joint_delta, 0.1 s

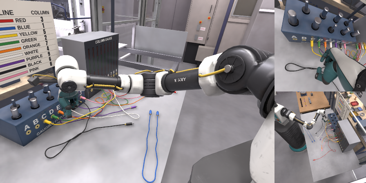R joints 12 59 95 45 -99 80, 403 -547 93, -5 39 -92, 20 -90 -39, 10, tips 17 29 106, 18 65 108, 7 44 74, -10 41 66, -21 39 59. Torso joints 370. Base. Camera 357 10 515, -36 -80 -48, -92 37 8

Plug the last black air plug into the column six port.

R536491466527463384501t500499500i500500500m500500500r500500500l500500500 B500500500
